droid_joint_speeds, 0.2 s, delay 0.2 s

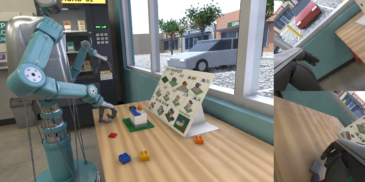R joints -30 45 -11 122 12 -37 24, 277 -285 3, 0 0 -100, 96 28 0, 26, tips 16 19 106, 16 76 107, 6 44 75. L joints 18 -7 -27 137 -19 -115 14, 396 104 242, 0 0 -100, -100 0 0, 96, tips 15 12 123, 21 -106 124, 4 -106 125. Torso joints 318. Base. Camera 24 -1159 385, 44 87 -24, 88 -47 -7

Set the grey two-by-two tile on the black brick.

[0.00, 0.00, 0.00, -0.01, 0.00, 0.01, 0.00, 0.74, 0.003, 0.015, 0.000, 0.004, -0.018, 0.003, 0.000, 0.000, 0.000, 0.00, 0.00, 0.00, 0.00, 0.00, 0.00, 0.00, 0.00, 0.000, 0.000, 0.000, 0.000, 0.000, 0.000, 0.000, 0.000, 0.000, 0.000, 0.000, 0.000, 0.00]
